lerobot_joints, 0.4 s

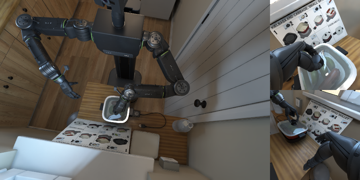R joints 102 91 -110 133 95 -42 22, 382 -227 194, -17 38 -91, 91 41 0, 81, tips 13 -10 103, 18 89 104, 3 89 105, -10 90 102, -24 88 86. L joints 72 43 -87 127 39 -68 89, 452 34 144, -4 -30 -95, -99 13 0, 29, tips 13 -20 104, 20 -60 106, 5 -62 105, -8 -36 47, -18 -36 42. Torso joints 760. Base. Camera 581 132 1007, -30 1 -95, -15 99 6
{"right_j1.pos": 101.7, "right_j2.pos": 91.1, "right_j3.pos": -110.1, "right_j4.pos": 133.2, "right_j5.pos": 94.8, "right_j6.pos": -41.5, "right_j7.pos": 21.7, "right_grip.pos": 100, "right_thumb_x.pos": 12.6, "right_thumb_y.pos": -10.5, "right_thumb_z.pos": 103.3, "right_index_x.pos": 18.0, "right_index_y.pos": 89.2, "right_index_z.pos": 104.0, "right_middle_x.pos": 3.4, "right_middle_y.pos": 89.2, "right_middle_z.pos": 105.4, "right_ring_x.pos": -10.2, "right_ring_y.pos": 90.4, "right_ring_z.pos": 102.3, "right_little_x.pos": -23.7, "right_little_y.pos": 87.9, "right_little_z.pos": 85.7, "left_j1.pos": 71.9, "left_j2.pos": 43.2, "left_j3.pos": -87.1, "left_j4.pos": 127.2, "left_j5.pos": 39.2, "left_j6.pos": -67.8, "left_j7.pos": 88.9, "left_grip.pos": 36, "left_thumb_x.pos": 13.2, "left_thumb_y.pos": -19.8, "left_thumb_z.pos": 104.3, "left_index_x.pos": 20.0, "left_index_y.pos": -60.4, "left_index_z.pos": 105.7, "left_middle_x.pos": 4.8, "left_middle_y.pos": -61.9, "left_middle_z.pos": 104.6, "left_ring_x.pos": -8.2, "left_ring_y.pos": -35.7, "left_ring_z.pos": 47.3, "left_little_x.pos": -18.4, "left_little_y.pos": -35.5, "left_little_z.pos": 42.4, "t1.pos": 759.6, "forward.pos": 0.0, "left.pos": 0.0, "turn_left.pos": 0.0}

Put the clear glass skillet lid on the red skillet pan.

{"right_j1.pos": 101.6, "right_j2.pos": 91.0, "right_j3.pos": -110.1, "right_j4.pos": 133.2, "right_j5.pos": 94.8, "right_j6.pos": -41.5, "right_j7.pos": 21.7, "right_grip.pos": 100, "right_thumb_x.pos": 12.7, "right_thumb_y.pos": -10.5, "right_thumb_z.pos": 103.3, "right_index_x.pos": 17.9, "right_index_y.pos": 89.2, "right_index_z.pos": 104.0, "right_middle_x.pos": 3.4, "right_middle_y.pos": 89.3, "right_middle_z.pos": 105.4, "right_ring_x.pos": -10.2, "right_ring_y.pos": 90.4, "right_ring_z.pos": 102.3, "right_little_x.pos": -23.1, "right_little_y.pos": 87.3, "right_little_z.pos": 85.6, "left_j1.pos": 71.8, "left_j2.pos": 43.2, "left_j3.pos": -87.1, "left_j4.pos": 126.9, "left_j5.pos": 39.3, "left_j6.pos": -67.6, "left_j7.pos": 88.7, "left_grip.pos": 38, "left_thumb_x.pos": 13.1, "left_thumb_y.pos": -18.1, "left_thumb_z.pos": 104.5, "left_index_x.pos": 20.0, "left_index_y.pos": -62.1, "left_index_z.pos": 105.7, "left_middle_x.pos": 4.7, "left_middle_y.pos": -63.5, "left_middle_z.pos": 104.7, "left_ring_x.pos": -8.3, "left_ring_y.pos": -35.8, "left_ring_z.pos": 47.2, "left_little_x.pos": -18.1, "left_little_y.pos": -35.6, "left_little_z.pos": 42.3, "t1.pos": 759.8, "forward.pos": 0.0, "left.pos": 0.0, "turn_left.pos": 0.0}
